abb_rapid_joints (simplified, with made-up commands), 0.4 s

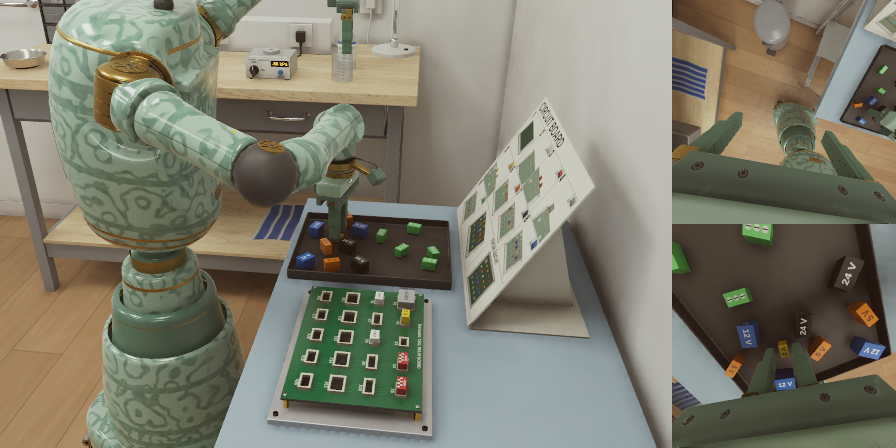R joints 87 40 -92 116 -135 104 62, 421 -151 36, 0 -1 -100, -32 -95 1, 24. L joints 135 46 -98 107 162 -124 105, 428 211 317, 0 0 -100, 0 -100 0, 110. Torso joints 298. Base. Camera 461 -1265 654, -3 88 -48, 100 4 0
T_ROB_R: MoveAbsJ [86.9,40.3,-91.6,116.2,-135.1,104.2,62.2], v10, fine, tool0;
T_ROB_R: g_MoveTo 23.8;
T_ROB_L: MoveAbsJ [134.7,45.9,-98.1,106.7,162.3,-124.3,105.0], v10, fine, tool0;
T_ROB_L: g_MoveTo 110.0;
Set_torso [297.8];
Set_base [0.0,0.0,0.0];

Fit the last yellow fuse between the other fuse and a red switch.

T_ROB_R: MoveAbsJ [85.7,40.1,-92.1,115.4,-135.9,103.0,62.4], v30, fine, tool0;
Set_base [0.0,0.2,0.0];
